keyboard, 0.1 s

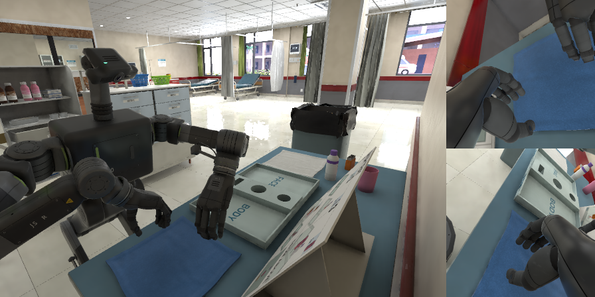R -215 403 507, 0 100 0, 69 0 72, 43, tips 15 18 124, 21 76 126, 4 76 125, -12 77 122, -28 78 109. L -42 384 477, 0 100 1, 42 0 91, 44, tips 15 -18 124, 21 -77 125, 4 -76 125, -12 -77 122, -28 -79 109. Base. Camera 465, -1 34 94, 100 3 0

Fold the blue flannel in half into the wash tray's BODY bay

L> a7 f4 s22 e4
